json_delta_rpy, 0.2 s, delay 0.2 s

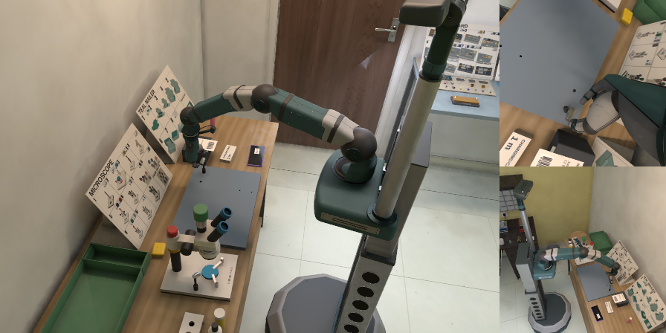R 681 -106 118, -4 -60 -80, 6 80 -60, 24, tips 15 20 124, 15 74 125, 7 44 70. Base. Camera 42 1157 1321, 23 -71 -66, -94 -34 4

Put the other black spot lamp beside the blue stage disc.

{"arm": {"position": {"x": -2.4, "y": 3.8, "z": 5.1}, "rotation": {"roll": -0.1, "pitch": -1.0, "yaw": -3.0}, "grip": 0.23, "thumb": {"thumb_x": -0.1, "thumb_y": 3.1, "thumb_z": 0.0}, "index": {"index_x": 0.0, "index_y": -1.4, "index_z": 0.0}, "middle": {"middle_x": 0.0, "middle_y": 0.0, "middle_z": 1.0}}}
